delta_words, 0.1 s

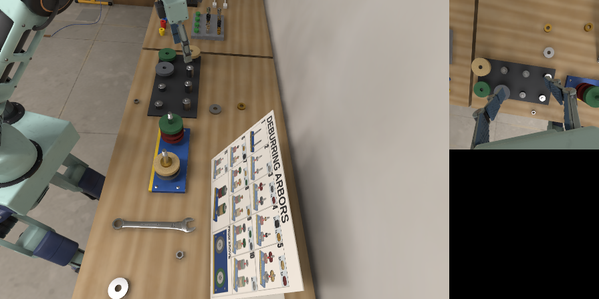R -99 552 782, 12 99 5, 41 0 -91, 100. Base. Camera 758, 7 83 56, 100 -9 0

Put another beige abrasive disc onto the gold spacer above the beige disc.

R right 3 down 10 away 52 tipaway 1 ccw 7 tipright 2
